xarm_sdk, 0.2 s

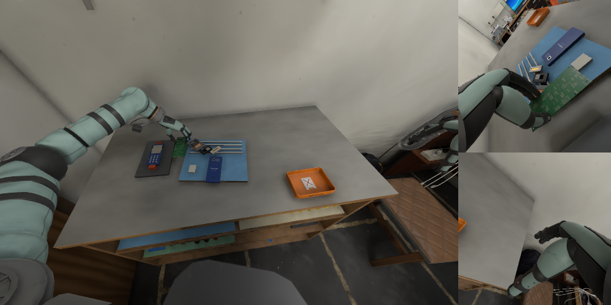R 460 -428 218, 0 0 -100, 100 0 0, 81, tips 13 -10 103, 18 89 104, 3 90 105. L 559 283 73, -1 -2 -100, -20 98 -2, 32, tips 13 -18 104, 18 -62 105, 3 -64 105. Base. Head 8 41. Camera 145 12 508, 65 11 -75, 15 -99 -2
right.set_servo_cartesian([459.9, -428.5, 217.6, 179.7, 0.0, 90.0])
right.set_gripper_position(850)
right.move_thumb(12.6, -10.3, 103.3)
right.move_index(17.8, 89.0, 104.3)
right.move_middle(3.4, 89.6, 105.3)
left.set_servo_cartesian([558.5, 283.1, 73.4, -178.8, -0.6, -168.5])
left.set_gripper_position(338)
left.move_thumb(12.6, -18.2, 104.3)
left.move_index(17.6, -61.6, 105.4)
left.move_middle(3.5, -64.0, 105.4)
base.move(0.0, 0.0, 0.0)
head.move(8.5, 41.1)

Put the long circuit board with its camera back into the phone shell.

right.set_servo_cartesian([460.0, -428.8, 217.4, 179.8, 0.0, 90.0])
left.set_servo_cartesian([550.7, 322.1, 73.1, -178.9, -1.1, -167.6])
left.set_gripper_position(181)
left.move_thumb(12.8, -24.0, 103.3)
left.move_index(17.5, -58.5, 105.2)
left.move_middle(3.5, -61.0, 105.1)
base.move(0.0, -0.1, 0.0)
